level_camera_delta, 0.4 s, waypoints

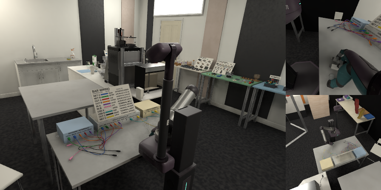R 152 889 1312, 3 91 -41, -99 -4 -15, 29, tips 16 17 107, 16 77 107, 6 44 74, -10 40 66, -21 39 59. Base. Camera 901, 1 34 94, 100 -4 0

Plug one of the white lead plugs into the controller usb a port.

R495509499500500500501t500500500i500500500m500500500r500500500l499500500 B500500500
